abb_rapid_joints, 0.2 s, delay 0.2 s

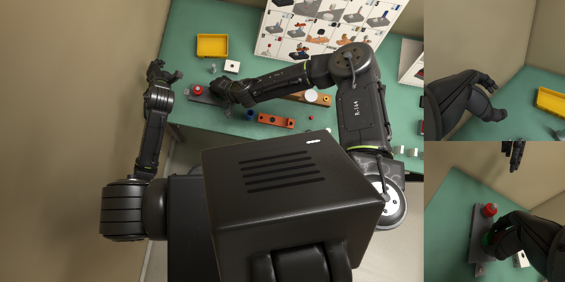R joints 76 15 -129 95 17 -34 85, 432 28 52, 0 -1 -100, 68 74 -1, 27, tips 15 19 104, 20 58 105, 5 60 105, -8 34 51, -17 33 47. L joints -6 13 -11 118 -10 -65 79, 493 200 145, 44 -38 -82, -66 -75 0, 44, tips 13 -11 104, 20 -68 105, 5 -67 105, -8 -34 55, -18 -33 51. Torso joints 905. Base. Camera 119 62 1004, 15 0 -99, -2 -100 0
T_ROB_R: MoveAbsJ [76.2,14.9,-129.4,95.0,17.3,-33.7,84.7], vmax, fine, tool0;
T_ROB_R: g_MoveTo 27.0;
T_ROB_R: Set_thumb [15.1,19.5,104.4];
T_ROB_R: Set_index [19.8,58.4,105.0];
T_ROB_R: Set_middle [4.6,59.7,104.6];
T_ROB_R: Set_ring [-8.1,33.8,51.4];
T_ROB_R: Set_little [-17.2,32.5,46.5];
T_ROB_L: MoveAbsJ [-5.8,13.1,-10.6,117.8,-10.5,-64.9,78.5], vmax, fine, tool0;
T_ROB_L: g_MoveTo 43.9;
T_ROB_L: Set_thumb [12.7,-11.1,104.3];
T_ROB_L: Set_index [19.6,-67.8,105.0];
T_ROB_L: Set_middle [5.4,-67.4,104.8];
T_ROB_L: Set_ring [-8.2,-33.7,55.3];
T_ROB_L: Set_little [-17.8,-32.7,50.6];
Set_torso [904.9];
Set_base [0.0,0.0,0.0];

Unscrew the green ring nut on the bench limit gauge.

T_ROB_R: MoveAbsJ [84.8,2.2,-146.2,72.4,2.9,26.1,66.6], vmax, fine, tool0;
T_ROB_R: g_MoveTo 14.1;
T_ROB_R: Set_thumb [11.7,30.5,102.3];
T_ROB_R: Set_index [19.8,55.9,104.7];
T_ROB_R: Set_middle [5.4,54.5,103.6];
T_ROB_R: Set_ring [-8.1,33.7,48.8];
T_ROB_R: Set_little [-17.5,33.5,43.3];
T_ROB_L: MoveAbsJ [-5.8,13.2,-10.6,117.8,-10.4,-64.8,78.5], vmax, fine, tool0;
T_ROB_L: g_MoveTo 44.0;
T_ROB_L: Set_thumb [12.8,-10.6,104.3];
T_ROB_L: Set_index [19.6,-68.0,105.0];
T_ROB_L: Set_middle [5.3,-67.5,104.8];
T_ROB_L: Set_ring [-8.2,-33.8,55.1];
T_ROB_L: Set_little [-17.6,-32.7,50.7];
